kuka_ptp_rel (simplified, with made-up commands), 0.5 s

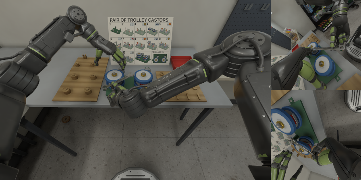R joints 102 10 -112 121 32 -66 -81, 461 98 125, 84 55 0, 2 -2 -100, 0, tips 15 39 124, 23 53 126, 7 53 125, -10 42 56, -22 42 51. L joints 85 26 -65 58 108 -93 -65, 560 124 156, 0 0 -100, 17 98 0, 96, tips 15 19 119, 21 -113 120, 4 -114 121, -13 -115 117, -28 -111 97. Torso joints 385. Base. Head 0 48. Camera 103 1 494, 67 0 -75, 0 -100 0

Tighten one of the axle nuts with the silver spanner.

R: PTP_REL {A1 3.34, A2 5.30, A3 -5.01, A4 -0.48, A5 -2.52, A6 28.67, A7 -17.01}
L: PTP_REL {A1 -3.30, A2 -0.01, A3 -0.16, A4 2.99, A5 -1.24, A6 2.87, A7 0.44}
